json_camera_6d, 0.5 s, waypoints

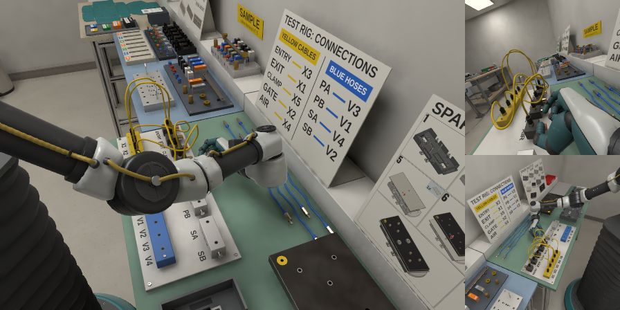R -92 19 862, -84 38 39, -6 -77 63, 9, tips 17 30 106, 18 64 108, 7 43 74, -10 40 66, -21 39 59. Base. Camera 1480, 0 -77 -64
{"arm": {"position": [-0.092, 0.019, 0.862], "rotation": [-0.547, -0.506, -0.667, -0.057, -0.772, 0.633], "gripper": 0.009, "thumb": [0.017, 0.030, 0.106], "index": [0.018, 0.064, 0.108], "middle": [0.007, 0.043, 0.074], "ring": [-0.010, 0.040, 0.066], "little": [-0.021, 0.039, 0.059]}, "base": [0.000, 0.000, 0.000]}

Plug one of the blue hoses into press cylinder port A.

{"arm": {"position": [-0.082, 0.020, 0.844], "rotation": [-0.506, -0.450, -0.736, 0.084, -0.875, 0.477], "gripper": 0.009, "thumb": [0.017, 0.030, 0.106], "index": [0.018, 0.065, 0.107], "middle": [0.007, 0.043, 0.074], "ring": [-0.010, 0.040, 0.066], "little": [-0.021, 0.039, 0.059]}, "base": [0.000, 0.000, 0.000]}
